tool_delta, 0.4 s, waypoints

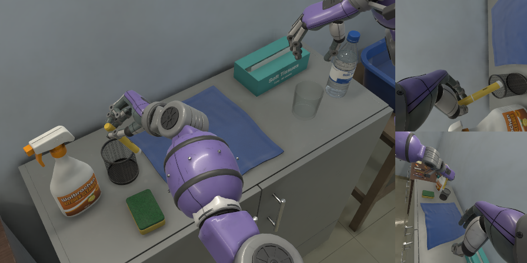R 235 561 687, 0 100 0, -98 0 21, 45, tips 15 17 124, 21 77 125, 4 77 125, -12 78 122. L -195 658 571, -81 59 -4, 11 7 -99, 12, tips 15 -31 125, 24 -58 126, 6 -58 125, -10 -43 56. Camera 889, -2 76 65, 100 2 0

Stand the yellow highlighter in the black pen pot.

R500500499500500500500t500500501i500500500m500500500 L487473517520475508488t501486496i499506498m500506498r500500500
